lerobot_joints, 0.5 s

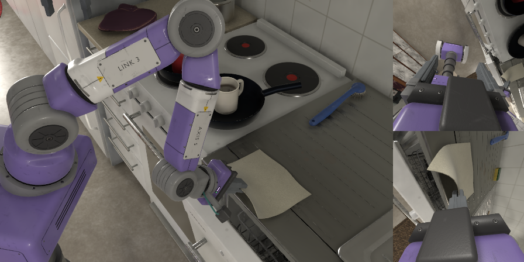R joints 53 42 -39 141 -38 -77 -81, 154 -536 954, 54 -55 -64, 45 -45 77, 2. L joints -34 34 1 86 -18 73 43, 427 -44 1226, 0 0 -100, 0 -100 0, 94. Torso joints 355. Camera -465 -574 1723, 71 16 -69, 20 -98 -2
{"right_j1.pos": 53.4, "right_j2.pos": 42.3, "right_j3.pos": -39.5, "right_j4.pos": 140.6, "right_j5.pos": -38.3, "right_j6.pos": -76.7, "right_j7.pos": -81.2, "right_grip.pos": 2, "left_j1.pos": -34.4, "left_j2.pos": 34.1, "left_j3.pos": 1.0, "left_j4.pos": 86.1, "left_j5.pos": -17.7, "left_j6.pos": 72.6, "left_j7.pos": 42.6, "left_grip.pos": 100, "t1.pos": 355.0}

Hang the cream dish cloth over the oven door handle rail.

{"right_j1.pos": 42.3, "right_j2.pos": 25.2, "right_j3.pos": -45.1, "right_j4.pos": 139.7, "right_j5.pos": -45.4, "right_j6.pos": -50.0, "right_j7.pos": -73.3, "right_grip.pos": 4, "left_j1.pos": -34.4, "left_j2.pos": 34.1, "left_j3.pos": 1.0, "left_j4.pos": 86.1, "left_j5.pos": -17.7, "left_j6.pos": 72.5, "left_j7.pos": 42.6, "left_grip.pos": 100, "t1.pos": 355.0}
